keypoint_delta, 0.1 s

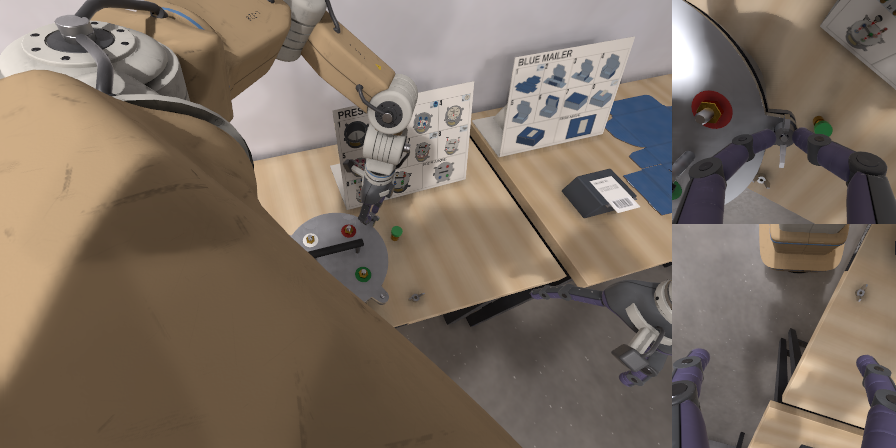R 367 459 75, 0 100 0, -57 0 82, 126, tips 0 -74 146, 0 74 147. L 87 608 379, 0 100 0, 59 0 81, 13, tips 0 15 144, 0 -15 145. Base. Head 55 60. Camera 777, 0 87 50, 100 0 0

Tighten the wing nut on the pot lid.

R500500500500500500500500500 L500501499494499487504499515t500491497i500515494 B500500500
